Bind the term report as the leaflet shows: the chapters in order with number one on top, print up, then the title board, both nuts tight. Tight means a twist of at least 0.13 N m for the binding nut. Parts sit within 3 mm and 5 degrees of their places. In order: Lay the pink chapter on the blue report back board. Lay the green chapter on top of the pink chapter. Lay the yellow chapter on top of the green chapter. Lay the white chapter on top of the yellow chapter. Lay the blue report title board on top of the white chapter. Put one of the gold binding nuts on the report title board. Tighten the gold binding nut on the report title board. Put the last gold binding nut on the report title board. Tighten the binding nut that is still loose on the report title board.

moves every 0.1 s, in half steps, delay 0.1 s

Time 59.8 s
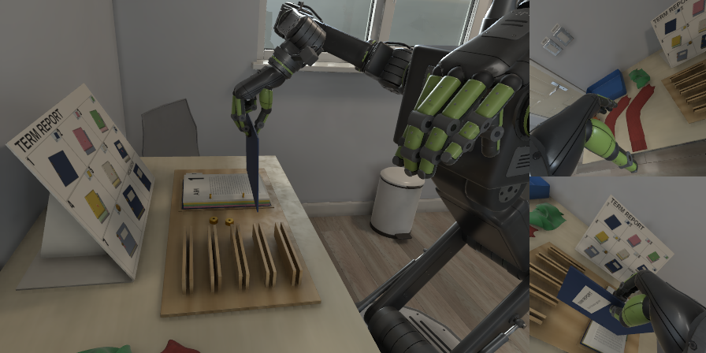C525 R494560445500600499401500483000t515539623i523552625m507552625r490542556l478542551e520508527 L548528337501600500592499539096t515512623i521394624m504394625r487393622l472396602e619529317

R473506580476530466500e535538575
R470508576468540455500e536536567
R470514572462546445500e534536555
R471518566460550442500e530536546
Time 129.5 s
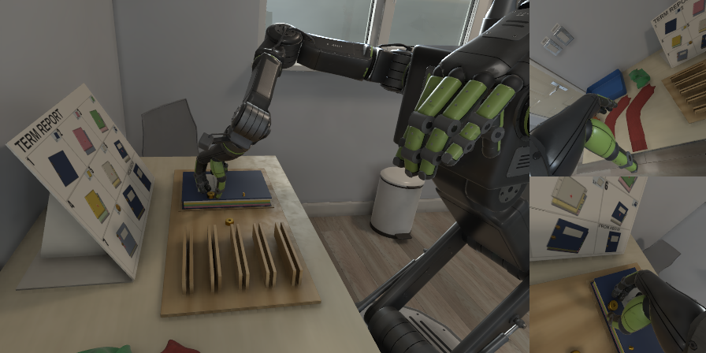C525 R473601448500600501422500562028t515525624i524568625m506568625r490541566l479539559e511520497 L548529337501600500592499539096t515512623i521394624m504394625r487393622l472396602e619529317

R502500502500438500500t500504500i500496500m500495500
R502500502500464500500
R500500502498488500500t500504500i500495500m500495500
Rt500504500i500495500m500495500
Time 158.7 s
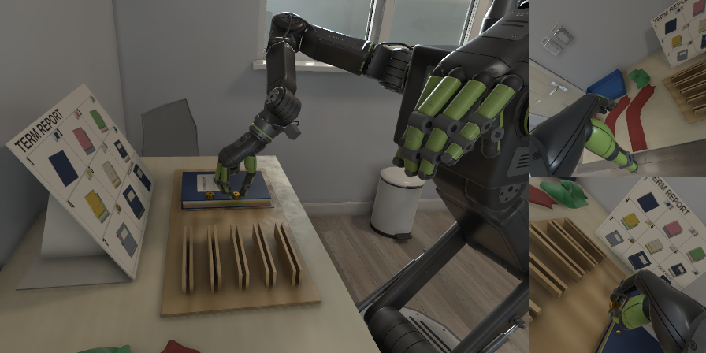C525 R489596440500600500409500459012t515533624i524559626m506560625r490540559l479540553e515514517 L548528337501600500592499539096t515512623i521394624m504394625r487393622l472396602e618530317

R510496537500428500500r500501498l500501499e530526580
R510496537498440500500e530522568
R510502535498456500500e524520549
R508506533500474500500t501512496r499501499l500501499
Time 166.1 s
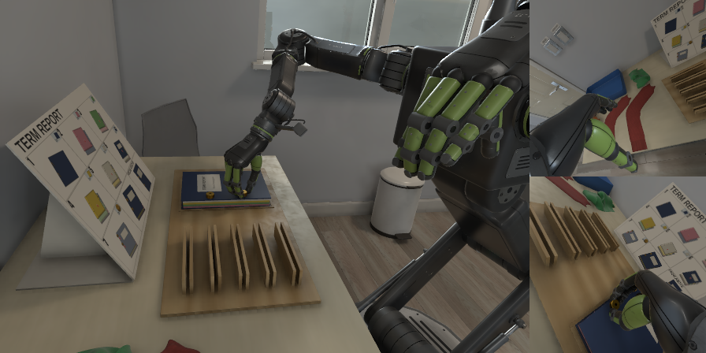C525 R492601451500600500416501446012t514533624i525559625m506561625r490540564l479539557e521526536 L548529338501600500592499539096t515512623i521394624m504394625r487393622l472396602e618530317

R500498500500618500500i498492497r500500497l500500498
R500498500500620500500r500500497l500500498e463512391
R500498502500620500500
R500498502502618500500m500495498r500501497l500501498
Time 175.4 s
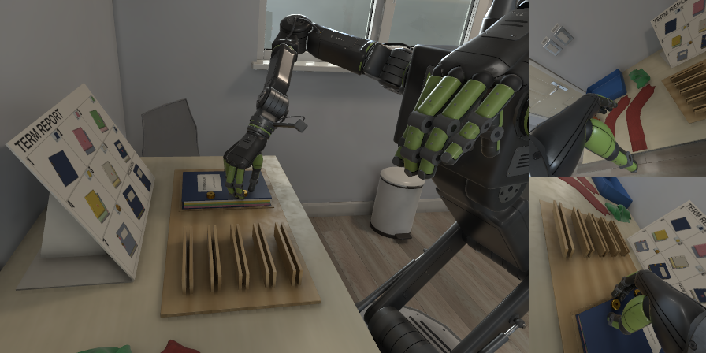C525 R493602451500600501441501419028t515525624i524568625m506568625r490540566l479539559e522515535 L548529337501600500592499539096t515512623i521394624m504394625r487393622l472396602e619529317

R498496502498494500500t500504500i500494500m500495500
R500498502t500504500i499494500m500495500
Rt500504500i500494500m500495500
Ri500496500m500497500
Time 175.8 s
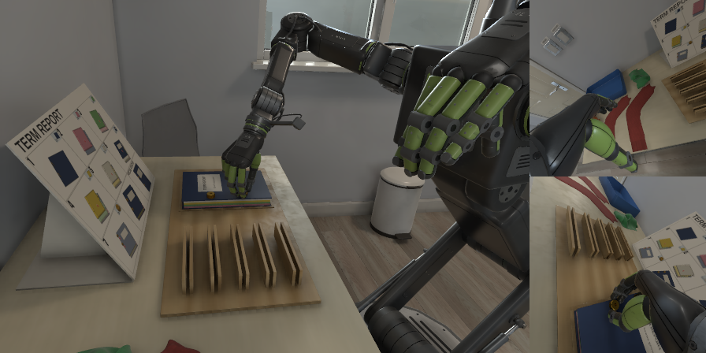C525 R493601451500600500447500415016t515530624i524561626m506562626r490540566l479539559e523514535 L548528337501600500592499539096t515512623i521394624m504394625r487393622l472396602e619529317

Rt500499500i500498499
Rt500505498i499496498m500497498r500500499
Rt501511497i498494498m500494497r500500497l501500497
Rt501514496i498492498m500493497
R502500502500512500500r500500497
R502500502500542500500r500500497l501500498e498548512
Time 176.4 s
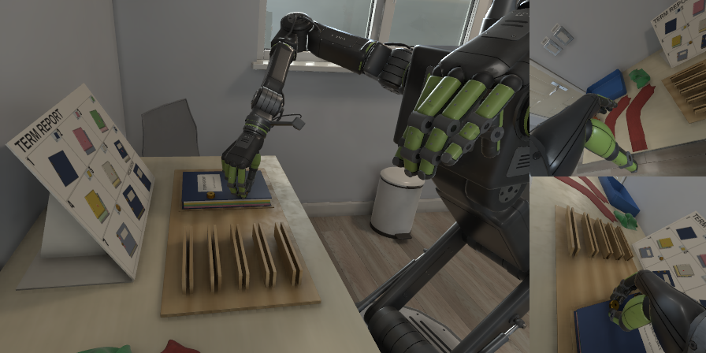C525 R493601451500600500446500416012t515532624i524559626m507560625r490540564l479539557e523514535 L548528337501600500592499539096t515512623i521394624m504394625r487393622l472396602e619529317

R502500502500572500500m499493497r500500497l501500498e494576511
R500500502500596500500t503512496r500500497l500500498
R500500502498612500500r500500497l500500498
R500498502498618500500
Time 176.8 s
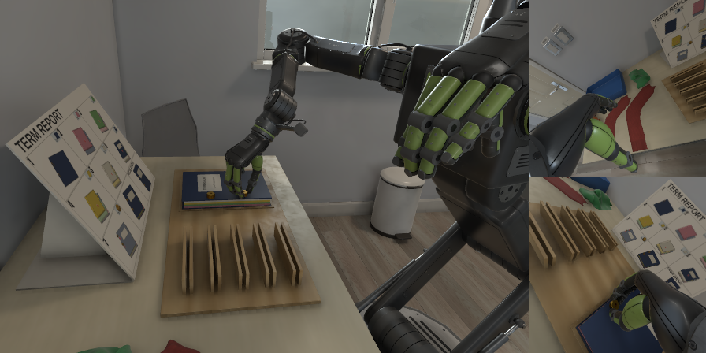C525 R493601451501600501414501449012t514533624i524559626m506560625r490540560l479539555e521525535 L548528337501600500592499539096t515512623i521394624m504394625r487393622l472396602e619529317

R500498502500618500500i498492497r500501498l500501498
R500500502502618500500e465510388
R500498502500618500500
R502498502500620500500m500496498r500501499l500501499e483502401
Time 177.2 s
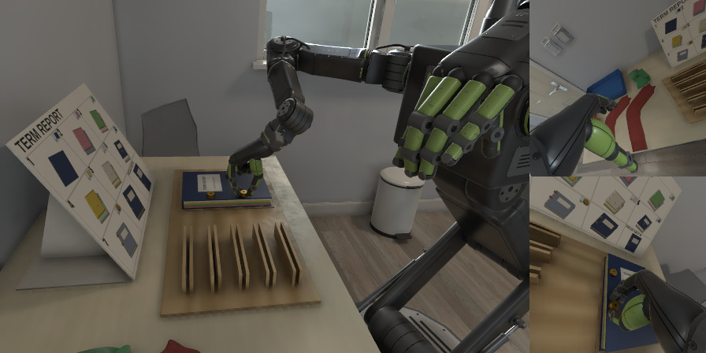C525 R492601451500600499406500534012t515532624i524558625m506559625r490540558l479540552e513529516 L548529337501600500592499539096t515512623i521394624m504394625r487393622l472396602e619529317

R502500502502620498500e491466398
R502498502502618498500e498460413
R502498502500618500500r499501499l500501499e503474433
R502498502498618500500
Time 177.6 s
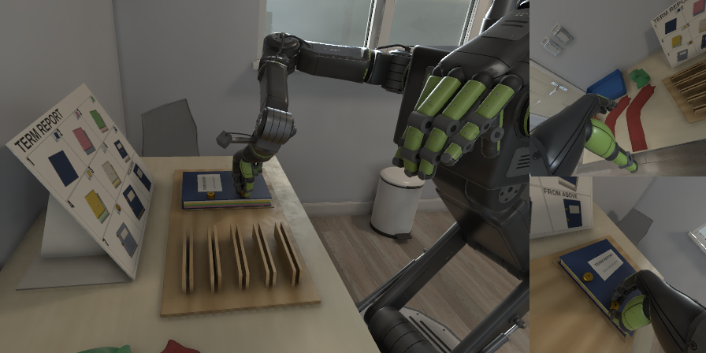C525 R492601451500600500468500595012t515532624i523559625m506559624r490541557l478541551e511525496 L548529337501600500592499539096t515512623i521394624m504394625r487393622l472396602e619529317

R502498502498610500500
R500498502498594498500r500501499
R500498502500566498500t501508498i499496498m500497499
R502498502500532500500t500501500i500499500m500499500r500500501
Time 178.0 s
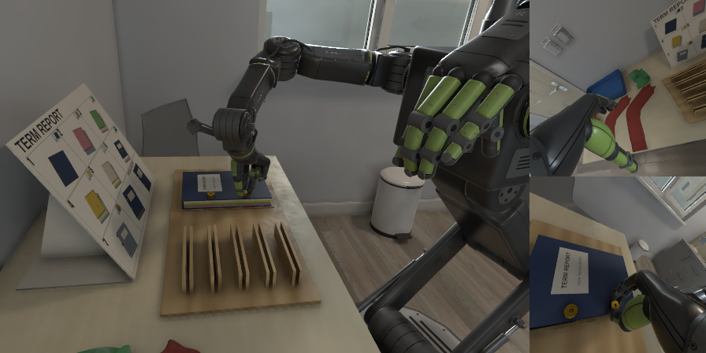C525 R492601451500600500547500588012t514532624i523559625m506559625r490542556l478542551e511528490 L547528337501600500592499539096t515512623i521394624m504394625r487393622l472396602e618529317

R502498502498510500500t500498500i500502500m500502500r500499501
Rt500496500i500504500m500504500
Rt501494500i500509500m500507500r500499501l500499501
Rt501494500i500509500m500506500r500499504l501497503
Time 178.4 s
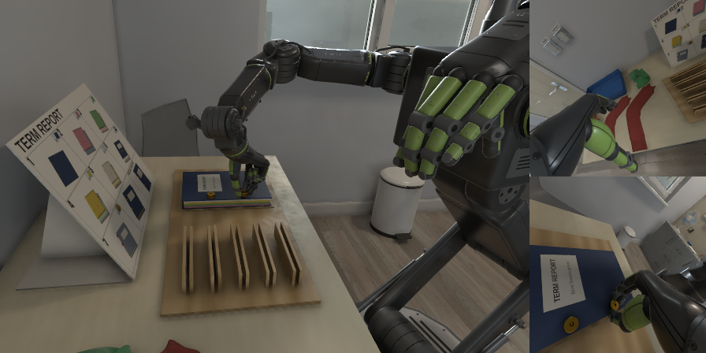C525 R492601451500600500559500580017t514530624i524561626m506562625r490542557l478542551e511529491 L548528337501600500592499539096t515512623i521394624m504394625r487393622l472396602e619529317

Rt501498500i500505500m500504500l500499504
Rr500499507l500499503
Ri500499500l501499505
Rt500500501r500500504l501499504
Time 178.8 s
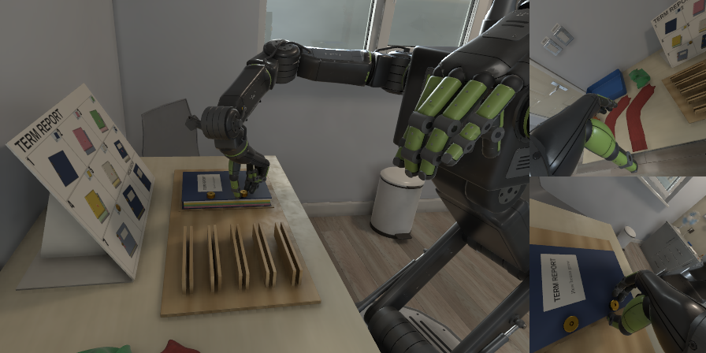C525 R492601451500600500559500581028t515525624i524569626m506568625r490540561l478540554e511529491 L548529337501600500592499539096t515512623i521394624m504394625r487393622l472396602e619529317

Rl501500504
Rr500500501
Rl500500501
R500498502500488500500
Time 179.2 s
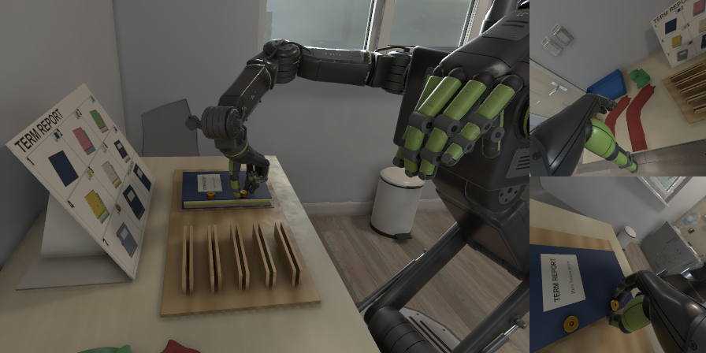C525 R492601451500600500559500581028t515525625i524568626m506568625r490540566l479539559e511529491 L548529337501600500592499539096t515512623i521394624m504394625r487393622l472396602e619529317

R500496502500460500500
R502496502500430502500e501476496
R502498502500404502500
R501498504502388502500
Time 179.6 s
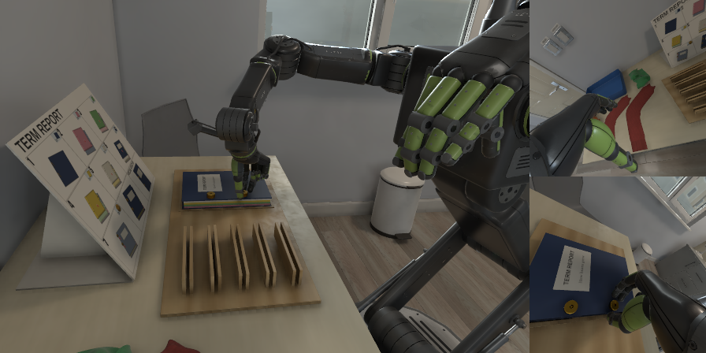C525 R492601451500600500525500597028t515525625i524568626m506568625r490540566l479539559e511526491 L548528337501600500592499539096t515512623i521394624m504394625r487393622l472396602e619529317

R501498504502382500500
R500496502502382500500
R500498502500384500500e506464550
R502498502500384500500
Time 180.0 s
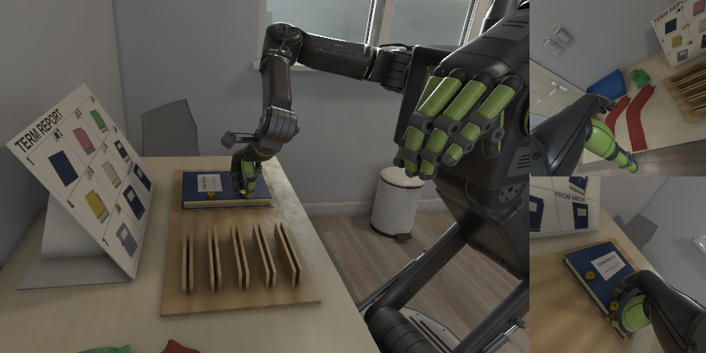C525 R492601451500600500441500581028t515525625i524568626m506568625r490540566l479539559e511520497 L548529337501600500592499539096t515512623i521394624m504394625r487393622l472396602e619529317

R502498502500384500500e512486585
R502498502500382502500e518508606
R500498502500382502500e527526623
R501498504500386500500
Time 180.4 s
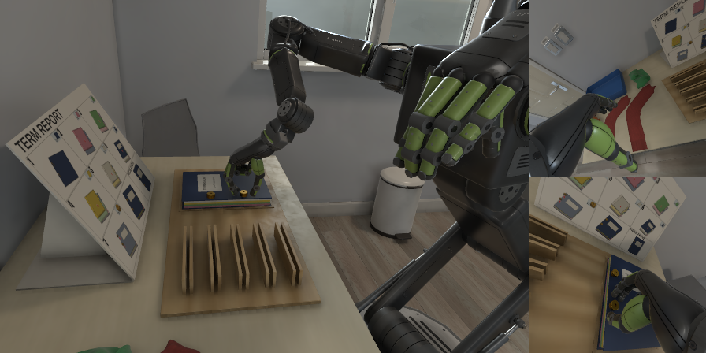C525 R493601451500600501400500506028t515525625i524568626m506568625r490540566l479539559e514516514 L548529337501600500592499539096t515512623i521394624m504394625r487393622l472396602e619529317

R499498504500392500500
R499498504498398500500
R498500502498410500500e526492546
R498500502498426500500t500506500i500495500m500496501
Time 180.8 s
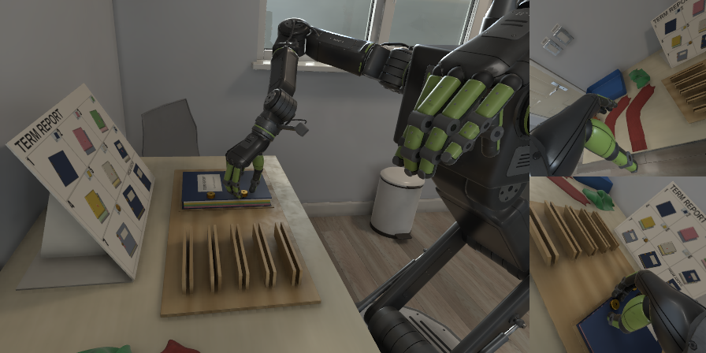C525 R493601451500600501426501433028t515525625i524568626m506568625r490540566l479539559e521518534 L548528337501600500592499539096t515512623i521394624m504394625r487393622l472396602e619529317

R496498501498456500500
Rt500506500i500494500m500495500
Rt500506500i500494500m500494500
Rt500503500i500494500m500494500
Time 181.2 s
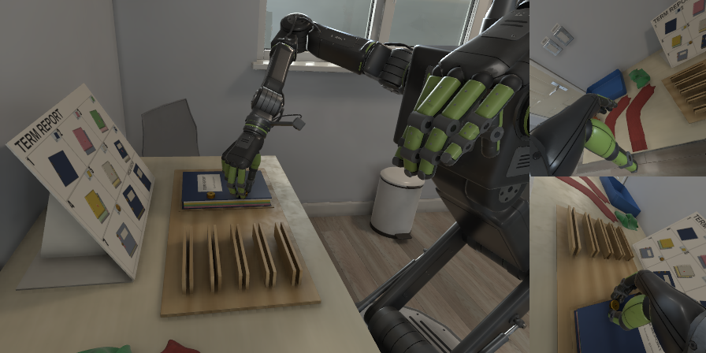C525 R493601451500600500447500415017t515531625i524562626m506563626r490540566l479539559e523515535 L548529337501600500592499539096t515512623i521394624m504394625r487393622l472396602e619529317

R500498502t500500499i500494500m500494500
Rt500506498i499497499m500498498
Rt501513496i499495498m500496497r500501498l500500498
R503500504500504500500t502518495i498493497m500494496r500500497l501500497
R502500502500528500500t501517495r500500497e500536514
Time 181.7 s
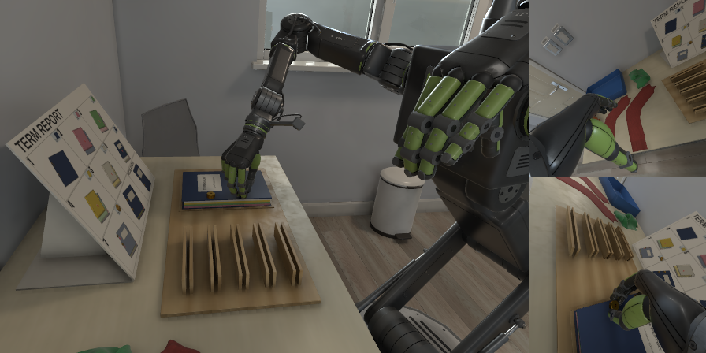C525 R493601451500600500447500415013t515532625i524560626m506560625r490540565l479539559e523515535 L548529337501600500592499539096t515512623i521394624m504394625r487393622l472396602e619529317

R502500500500558500500t501515495r500500497l501501497e496564513
R500498502500584500500r500500497e489572498
R500498502500604500500t503515495m499492497r500500497l500500498
R500498500498614500500i499492497r500500497l500500498
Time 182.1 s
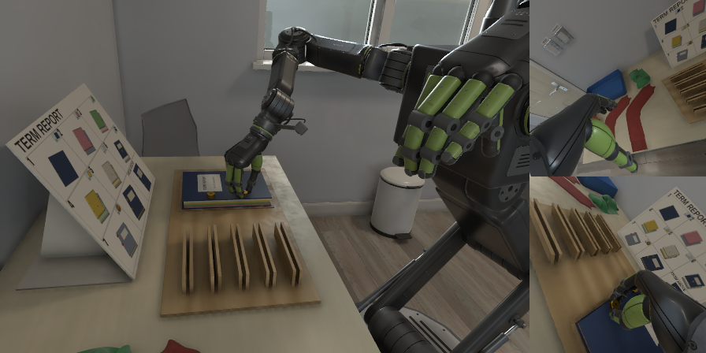C525 R493602451501600500419501442012t514534624i524560626m507561625r490540561l479540555e522526537 L548528337501600500592499539096t515512623i521394624m504394625r487393622l472396602e619529317

R500498500498618500500e455502402
R500498502500618500500m500493497r500501497l500501498 Le506496499
R500498500502620500500e470512392
R502500502502618500500e477510398
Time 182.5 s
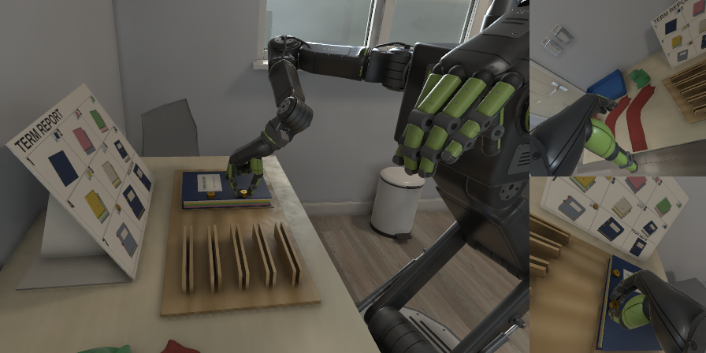C525 R492601451500600499403500524011t515533624i524559626m506560625r490540558l479540553e514529519 L547528337501600500592499539096t515512623i521394624m504394625r487393622l472396602e619528316

R502498502502618498500r499501499l500501499e487474399 Le502498500
R503498504500618498500e495454408
R501498504500618500500e501462421
R501498504500618500500r500502499e503486443
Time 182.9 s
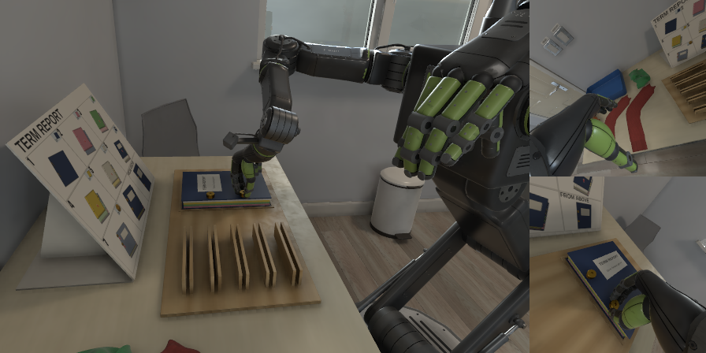C525 R492601451500600500457500590011t515533624i525560625m506560625r490541557l478541551e511526498 L548529337501600500592499539096t515512623i521394624m504394625r487393622l472396602e619529317

R501498504500618500500e502504463
R503498504500602498500
R503498504498584498500t502513496i498494498m500495498
R503498504498550500500t501505499i499497499m500498499
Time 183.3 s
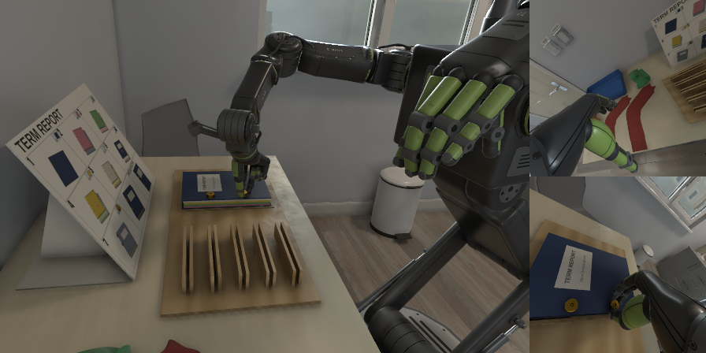C525 R492601451500600501539500592011t515533624i524559625m506560625r490543556l478541551e511525489 L548528337501600500592499539096t515512623i521394624m504394625r487393622l472396602e619529317

R503498504498518500500t500499500i500501500m500501500
Rt500498500i500503500m500503500
Rt500496500i500505500m500505500
Rt500494499i500508500m500507500r500499502l500499502
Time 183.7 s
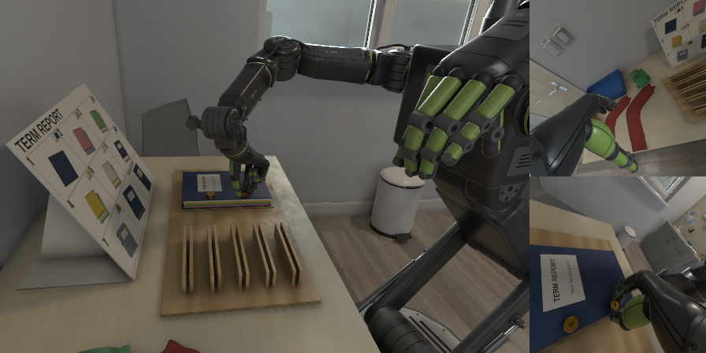C525 R493601451500600500559500580016t515530625i524561625m506561625r490543556l478541551e511527490 L548528337501600500592499539096t515512623i521394624m504394625r487393622l472396602e619529316

R500498502500500500500t500494499r500497504l501498505
Rt500497500r500499505
Rr500499503l500499503
Rr500500502l500500502
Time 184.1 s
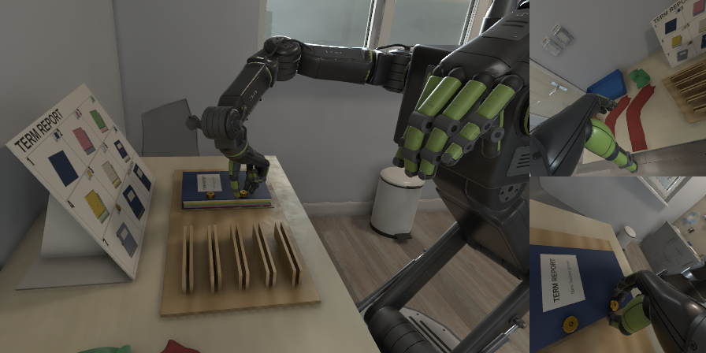C525 R492601451500600500559500581029t514524624i524568625m506568625r490541560l479539555e511527490 L548529337501600500592499539096t515512623i521394624m504394625r487393622l472396602e619529317

Rr500500502l500500502
Ri499500500r500500502
Rr500500502l500500502
R500498502500498500500r500500502
R500498502500474500500r500500502
R500496502500444500500l501500501
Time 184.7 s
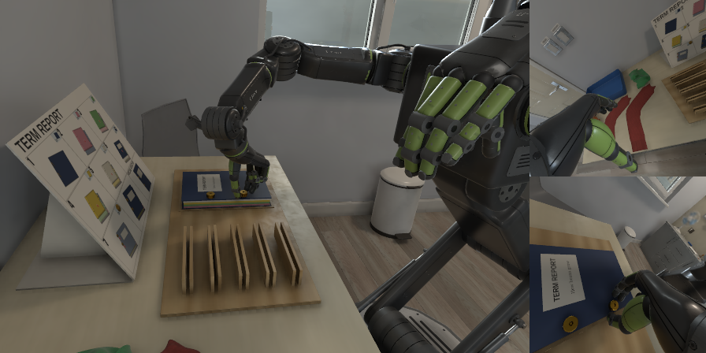C525 R492601451500600500559500581029t514525624i523569625m506568625r490541564l478539559e511527490 L548529337501600500592499539096t515512623i521394624m504394625r487393622l472396602e619529317

R500496502500416500500r500499501
R502498502500394502500r500499501e503466506
R503498504500384502500
R501498504502384500500
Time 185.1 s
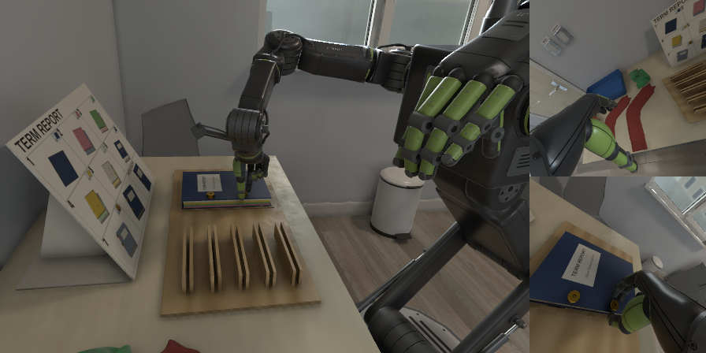C525 R492601451500600500503500600029t514525624i523569625m506568625r490540566l479539560e511522491 L548529337501600500592499539096t515512623i521394624m504394625r487393622l472396602e619529317

R500498502502384500500
R500498502500384500500
R502498502500384500500
R502498502500384502500e513508599
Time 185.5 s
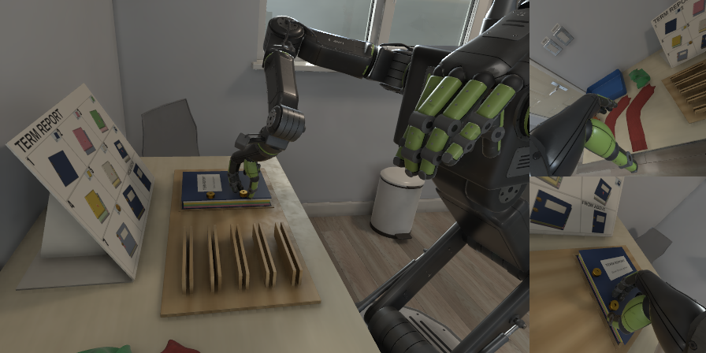C525 R492601451500600500425500566029t514525624i523569625m506568625r490540566l479539560e512515501 L548528337501600500592499539096t515512623i521394624m504394625r487393622l472396602e619529317

R502498502500382502500e520526620
R501498504500384500500
R499498504500388500500
R499498504498390500500
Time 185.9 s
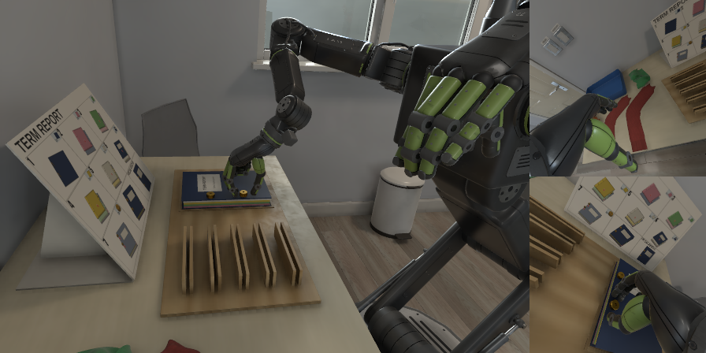C525 R493601451501600501401501484029t514525624i523569625m506568625r490540566l479539560e517517523 L548528337501600500592499539096t515512623i521394624m504394625r487393622l472396602e619529317

R499500504498402500500
R500500502498418500500e515484520
R496498501498444500500t501506500i500495500m500496500
R494496501498476502500
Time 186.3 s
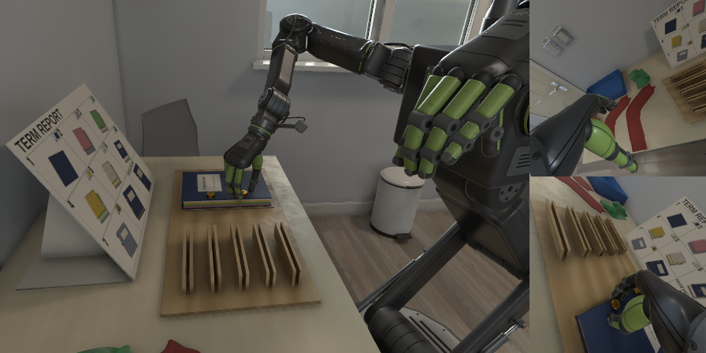C525 R493602451500600501438501422029t515525624i523569625m506568625r490540566l479539560e522515535 L548528337501600500592499539096t515512623i521394624m504394625r487393622l472396602e619529317

Rt500505500i500495500m500495500
Rt500504500i500495500m500495500
Rt500504500i500495500m500495500
Rt500505500i500494500m500495500
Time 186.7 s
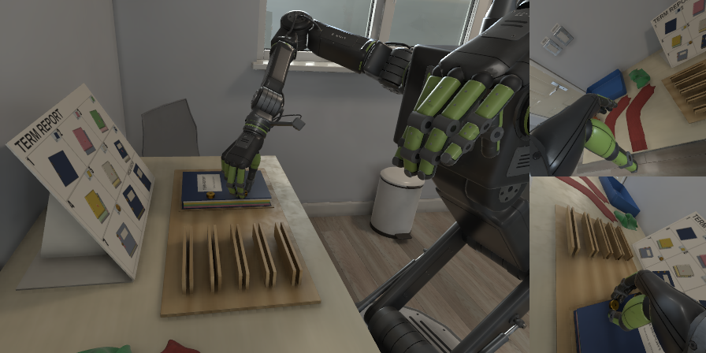C525 R492601451499600500447500415017t515531625i523563626m506562625r490540566l479539560e523513534 L548528337501600500592499539096t515512623i521394624m504394625r487393622l472396602e619529317

Rt500503499i500498499m500499499
Rt500508497i499496498m500497498r500500499l500500498
Rt501514495i499494497m499495497r500500497
Rt501514495m499494497l501500497
R502500500500516498500i499493498r500500497e499520508
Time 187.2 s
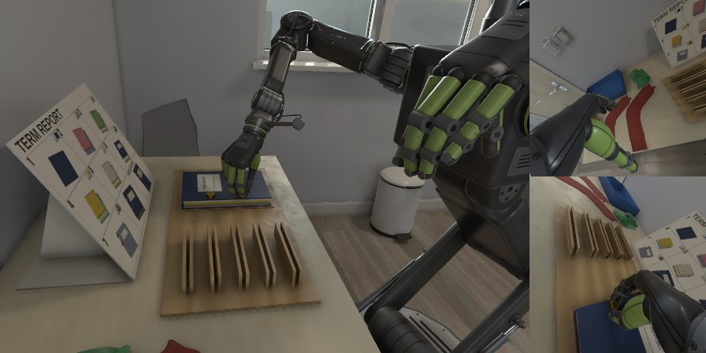C525 R492602451500600500446500416012t515533624i524560625m506560625r490540564l479539558e523513534 L548528337501600500592499539096t515512623i521394624m504394625r487393622l472396602e619529317

R504500499500544498500t501513496m500494498r500500497l501500497e499554516
R502498500500574500500r500500497e494576511
R500498502500598500500r500500497l500500498
R500498500498612500500t503513496r500500497l500500498
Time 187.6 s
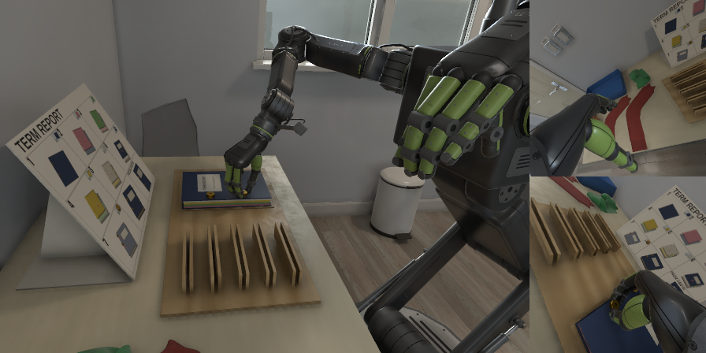C525 R493602451501600500418501443012t514533624i524560625m506560625r490540560l479539555e522523537 L548528338501600500592499539096t515512623i521394624m504394625r487393622l472396602e619529317

R500498498498618502500
R500498500500618500500r500501498l500501498
R500498500500618500500e466504392
R500498500502618500500
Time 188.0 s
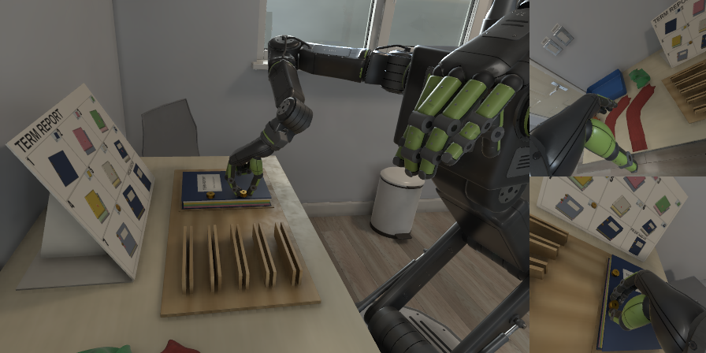C525 R492602451501600499403501526012t515533624i524560625m506560625r491540558l479540552e515528521 L548529337501600500592499539096t515512623i521394624m504394625r487393622l472396602e619529317

R502500500502620500500m500495498r499501499l500501499e483496399 Le502500500
R502500502500620498500e492472406
R501498504500618498500e498468417
R501498504500618498500t503514496r500502499l500501499e501484435
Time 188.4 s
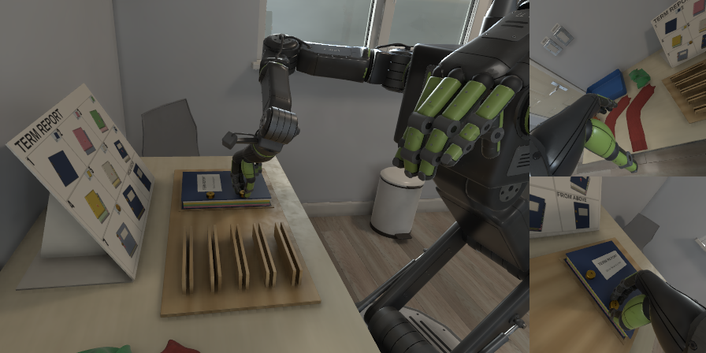C525 R492602451500600499459500591012t515533624i524560625m506560625r490541557l478541551e511526500 L548529337501600500592499539096t515512623i521394624m504394625r487393622l472396602e619529317

R501498504500618498500e503498455
R501498504500610498500
R501498504500592500500
R501498504498566500500t501508498i499496499m500498499
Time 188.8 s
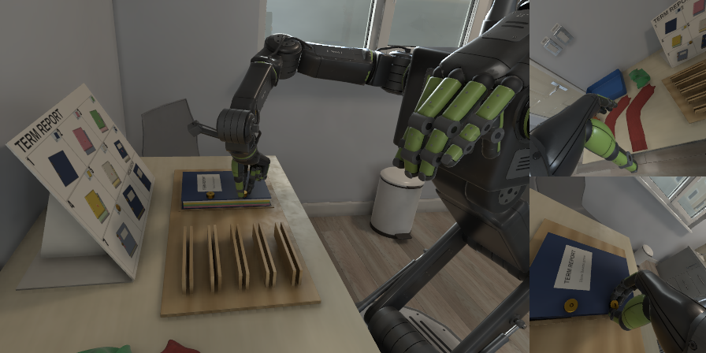C525 R492601451500600500540500592012t515532624i524559625m506559625r490543556l478542551e511526490 L548529337501600500592499539096t515512623i521394624m504394625r487393622l472396602e618530317

R501498504498532498500t500501500i500499500m500499500
Rt500498500i500502500m500502500
R502498502500502500500t501497500i500505500m500504500
Rt501494500i500509500m500508500r500499502l500499501
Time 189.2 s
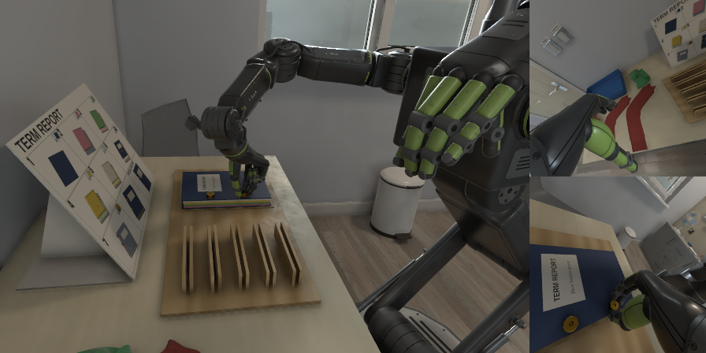C525 R492601451500600500559500581016t514530625i524561625m506561625r490543556l478542551e511528490 L548528337501600500592499539096t515512623i521394624m504394625r487393622l472396602e618530317

Rt501494499i500507500r500498504l500499503
Rt500497500r500499503l501498506
Rr500499506l500499504
R500498502
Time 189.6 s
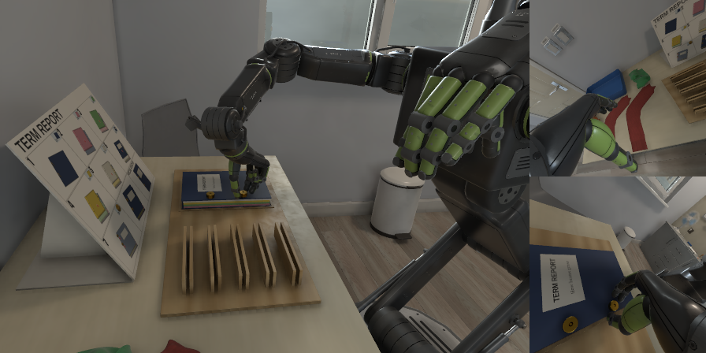C525 R492601451500600501559500581028t515525624i524568625m506568625r490541559l478540555e511528490 L548529337501600500592499539096t515512623i521394624m504394625r487393622l472396602e618530317

Rr500499504l500500502
Rr500500502
Rr500500502
Rr500500502l501500501
R500498502500486500500l501500501
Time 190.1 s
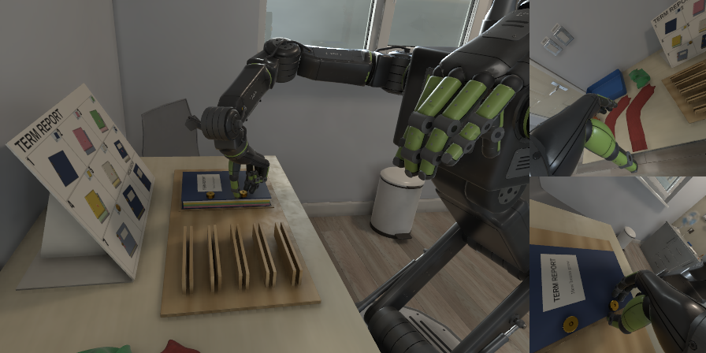C525 R492601451500600500559500581028t515525625i524568625m506568625r490540565l478540558e511528490 L548529337501600500592499539096t515512623i521394624m504394625r487393622l472396602e618530317

R500498502500456500500
R500496502500426500500l500499501
R502496502500402500500
R502498502500388500500e502462514
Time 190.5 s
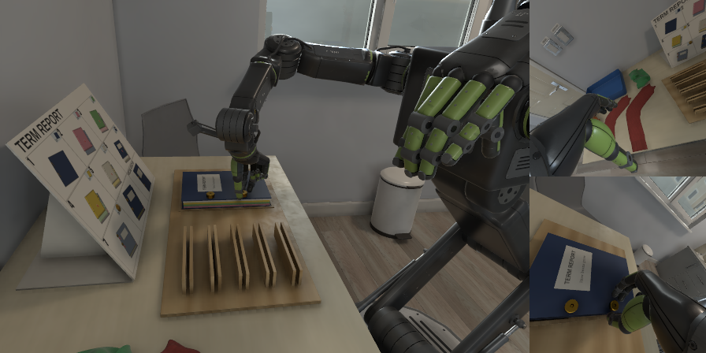C525 R492601451500600500523500597028t515525625i524568625m506568625r490540566l479539559e511526490 L548529337501600500592499539096t515512623i521394624m504394625r487393622l472396602e618530317

R500498502500384502500l500500501
R500498502500382502500
R502500502502384500500
R500498502502384500500
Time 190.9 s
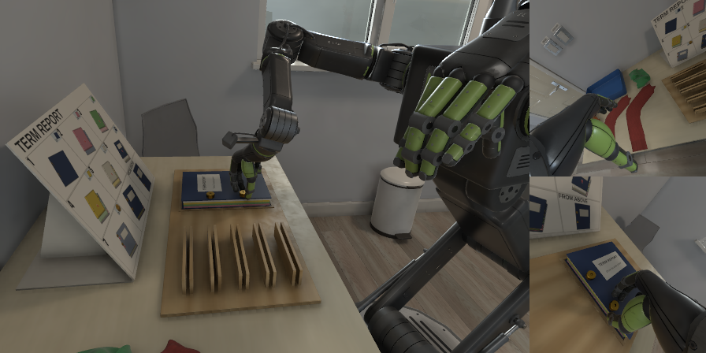C525 R492601451500600500439500580028t515525625i524568625m506568625r490540566l478539560e511518496 L548529337501600500592499539096t515512623i521394624m504394625r487393622l472396602e619529317

R502498502500384500500e511494591
R502498502500382500500e519514610
R501498504500382500500e529524621
R501498504500384502500
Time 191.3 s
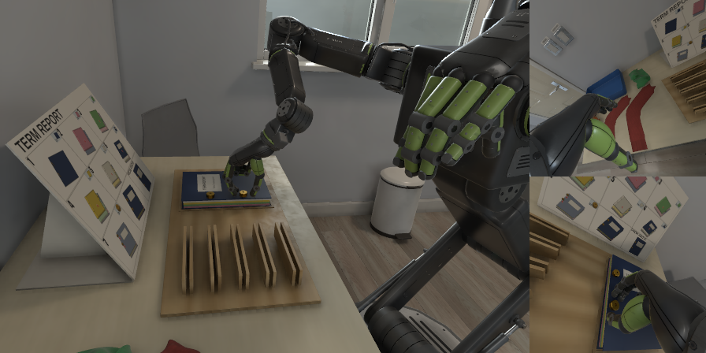C525 R493601451501600501400501504028t515525625i524568625m506568625r490540566l478539560e514517515 L548529337501600500592499539096t515512623i521394624m504394625r487393622l472396602e619529317

R499498504498388502500
R501500504498398500500
R498498502498412498500e522488537
R496498501498432500500t500506500i500495500m500496500
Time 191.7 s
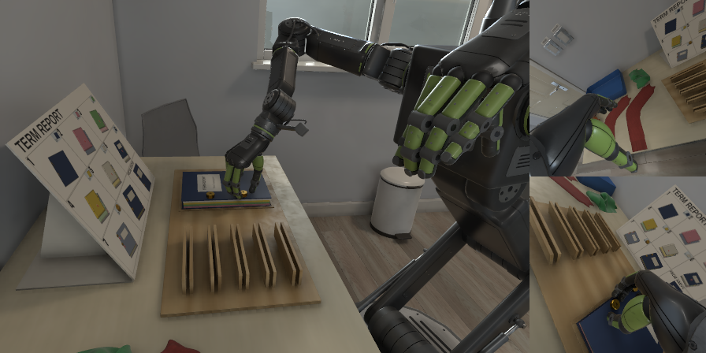C525 R493602451500600501428501430028t515525625i524568625m506568625r490540566l478539560e521517534 L548528338501600500592499539096t515512623i521394624m504394625r487393622l472396602e619529317

R494498501498462502500
Ri500495500m500496500
Rt500505500i500495500m500496500
R500498502t500505500i500495500m500496500
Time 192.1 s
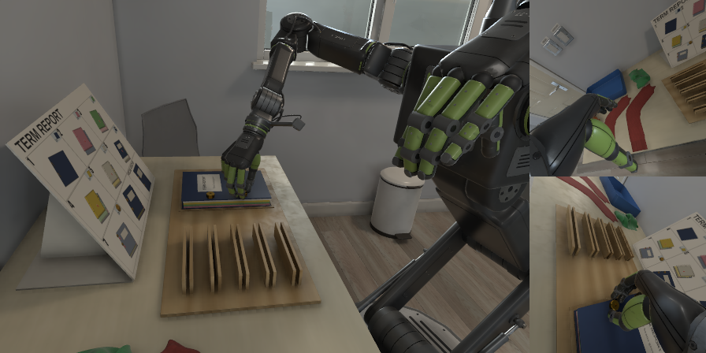C525 R492602451499600500447500415018t515530625i524563625m506564625r490540566l478539560e523514535 L548529337501600500592499539096t515512623i521394624m504394625r487393622l472396602e619529317

Rt500505500i500495500m500496500
Rt500500499i499500500m500498500
Rt500507498i499497499m500498499r500500499l501500499
Rt501513496i499495498m500496498r500500497l501500497
Rt501516495i499492497m500494497
R502498502500506500500r500500497l501500497
